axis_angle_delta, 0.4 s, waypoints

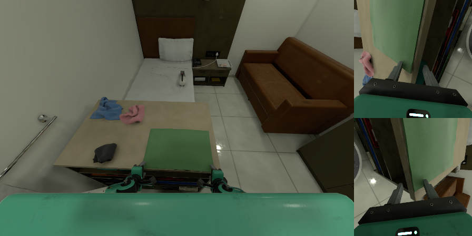R 324 -196 799, 67 -3 -74, 74 -3 67, 56. L 343 192 798, 67 -4 -74, -74 3 -67, 56. Base. Head 0 50. Camera 129 0 1507, 64 0 -77, 0 -100 0

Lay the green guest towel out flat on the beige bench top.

right position: -0.5 0.0 -0.8; rotation: 0.57 -0.75 0.34 0.1
left position: -0.7 0.1 -0.8
base: 0.0 0.0 0.0
